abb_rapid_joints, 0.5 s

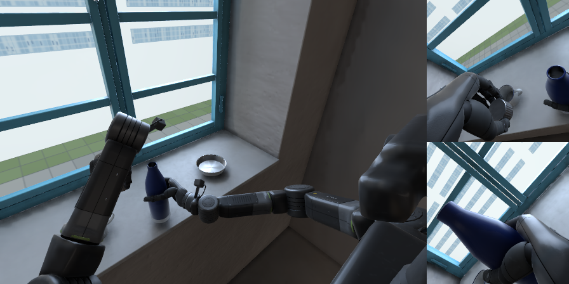R joints 55 22 -73 82 144 34 4, 643 28 157, 51 86 -1, 86 -51 0, 49, tips 14 8 125, 20 75 124, 4 69 125, -13 75 122, -28 98 105. L joints 83 19 -51 83 40 -108 56, 582 124 296, 0 0 -100, -97 -25 0, 32, tips 15 -23 124, 21 -69 126, 4 -70 125, -12 -63 122, -28 -65 109. Torso joints 374. Camera 63 248 726, 63 -56 -53, -65 -76 2
T_ROB_R: MoveAbsJ [54.5,21.7,-73.2,81.7,143.5,33.6,4.3], vmax, fine, tool0;
T_ROB_R: g_MoveTo 49.3;
T_ROB_R: Set_thumb [13.6,7.9,125.4];
T_ROB_R: Set_index [20.1,75.0,124.5];
T_ROB_R: Set_middle [4.1,69.5,125.1];
T_ROB_R: Set_ring [-12.6,75.0,121.5];
T_ROB_R: Set_little [-27.7,98.3,105.5];
T_ROB_L: MoveAbsJ [83.3,19.0,-51.4,83.5,40.2,-107.9,55.7], vmax, fine, tool0;
T_ROB_L: g_MoveTo 31.7;
T_ROB_L: Set_thumb [15.2,-22.9,124.3];
T_ROB_L: Set_index [21.0,-69.5,125.6];
T_ROB_L: Set_middle [3.7,-69.6,125.1];
T_ROB_L: Set_ring [-12.3,-63.3,121.6];
T_ROB_L: Set_little [-28.0,-65.3,109.0];
Set_torso [373.5];

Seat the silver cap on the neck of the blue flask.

T_ROB_R: MoveAbsJ [52.2,17.2,-74.5,83.9,143.1,42.3,1.3], vmax, fine, tool0;
T_ROB_R: g_MoveTo 34.7;
T_ROB_R: Set_thumb [15.2,31.7,124.4];
T_ROB_R: Set_index [20.0,58.9,121.8];
T_ROB_R: Set_middle [4.2,59.9,122.0];
T_ROB_R: Set_ring [-11.7,68.5,120.6];
T_ROB_R: Set_little [-28.7,98.3,105.5];
T_ROB_L: MoveAbsJ [92.0,8.1,-63.7,68.5,41.2,-112.7,77.5], vmax, fine, tool0;
T_ROB_L: g_MoveTo 17.1;
T_ROB_L: Set_thumb [16.2,-37.4,121.6];
T_ROB_L: Set_index [20.5,-59.7,123.5];
T_ROB_L: Set_middle [4.0,-64.9,123.5];
T_ROB_L: Set_little [-27.9,-65.2,109.0];
